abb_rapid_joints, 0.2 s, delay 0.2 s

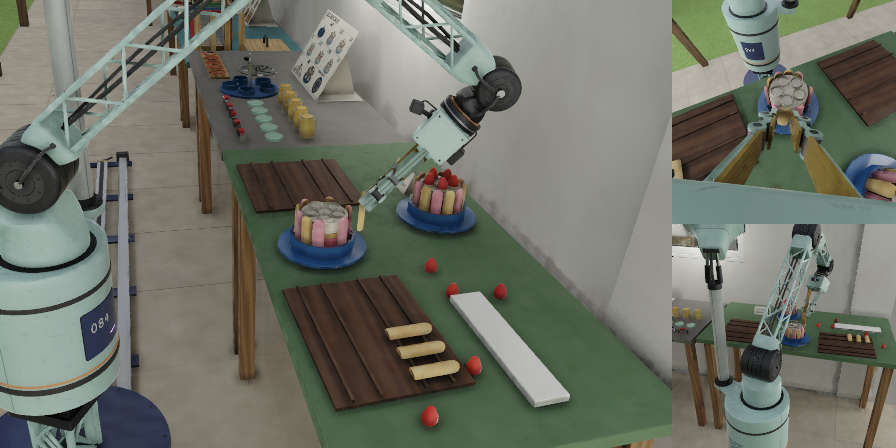R joints -17 42 83 7 92 -161, 665 236 149, -61 -6 -79, 3 99 -10, 25. Torso joints 15. Base. Camera 837 -995 743, -17 86 -47, 97 23 7
MoveAbsJ [-17.0,42.4,83.2,6.8,91.9,-161.5], vmax, fine, tool0;
g_MoveTo 25.2;
Set_torso [15.1];
Set_base [0.0,0.0,0.0];

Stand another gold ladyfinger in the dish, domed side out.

MoveAbsJ [-16.9,42.0,84.7,8.4,90.2,-167.9], vmax, fine, tool0;
g_MoveTo 21.4;
Set_base [-0.1,0.2,0.0];
